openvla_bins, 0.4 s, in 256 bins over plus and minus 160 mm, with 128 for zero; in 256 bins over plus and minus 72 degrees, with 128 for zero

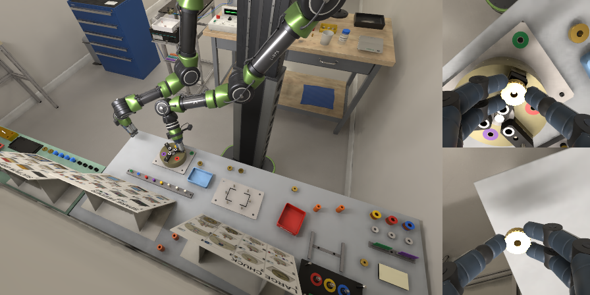R -506 -84 1183, 4 58 81, 82 45 -36, 16, tips 0 -18 145, 12 16 146, -12 16 146. L -207 0 1076, 5 57 82, 42 73 -54, 16, tips 0 17 145, 12 -17 146, -12 -16 146. Base. Camera 1808, -4 -58 -81

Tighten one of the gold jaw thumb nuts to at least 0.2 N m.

128 128 128 128 128 128 3 128 128 128 128 128 128 128 128 128 127 128 128 129 145 152 2 128 128 128 128 128 128 128 128 128 128 128 128
